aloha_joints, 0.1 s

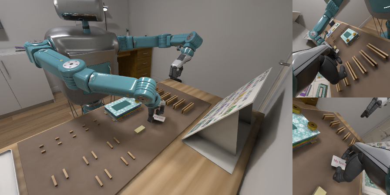R joints 97 -3 -80 30 111 -72 -67, 634 35 827, 0 0 -100, -7 100 0, 18, tips 17 23 106, 17 69 108, 6 43 68. L joints 111 50 -88 76 125 -81 -64, 572 257 942, 0 0 -100, -1 100 0, 2, tips 18 -35 106, 18 -59 108, 6 -44 74. Torso joints 174. Base. Camera 932 -350 1230, -59 62 -52, 71 70 4
[1.946, 0.878, -1.530, 1.321, 2.185, -1.421, -1.117, 0.02, 0.018, -0.035, 0.106, 0.018, -0.059, 0.108, 0.006, -0.044, 0.074, 1.697, -0.059, -1.399, 0.519, 1.943, -1.262, -1.177, 0.19, 0.017, 0.023, 0.106, 0.017, 0.069, 0.108, 0.006, 0.043, 0.068, 0.174, 0.000, 0.000, 0.000]

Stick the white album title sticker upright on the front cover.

[1.945, 0.878, -1.530, 1.321, 2.185, -1.420, -1.118, 0.02, 0.018, -0.035, 0.106, 0.018, -0.060, 0.108, 0.006, -0.044, 0.074, 1.719, 0.041, -1.489, 0.724, 1.976, -1.151, -1.002, 0.16, 0.017, 0.023, 0.106, 0.018, 0.064, 0.106, 0.006, 0.043, 0.069, 0.174, 0.000, 0.000, 0.000]
